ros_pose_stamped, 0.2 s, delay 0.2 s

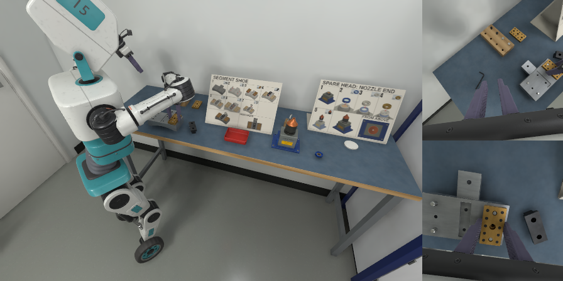R 435 43 60, 0 0 -100, 56 -83 0, 50. L 384 330 285, 42 0 -91, 0 -100 0, 24. Base. Camera -8 -899 779, 45 59 -67, 79 -61 0
right_pose: {position: {x: 0.4349, y: 0.0430, z: 0.0601}, orientation: {x: 0.957, y: 0.290, z: -0.001, w: 0.001}}
right_gripper: {position: 0.0497}
left_pose: {position: {x: 0.3839, y: 0.3305, z: 0.2846}, orientation: {x: 0.976, y: -0.001, z: 0.217, w: 0.002}}
left_gripper: {position: 0.0241}
base: {forward: 0.0000, left: 0.0000, turn_left: 0.000}

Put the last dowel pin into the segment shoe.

right_pose: {position: {x: 0.4345, y: 0.0432, z: 0.0603}, orientation: {x: 0.957, y: 0.290, z: -0.002, w: 0.001}}
right_gripper: {position: 0.0637}
left_pose: {position: {x: 0.3836, y: 0.3304, z: 0.2848}, orientation: {x: 0.976, y: -0.001, z: 0.217, w: 0.002}}
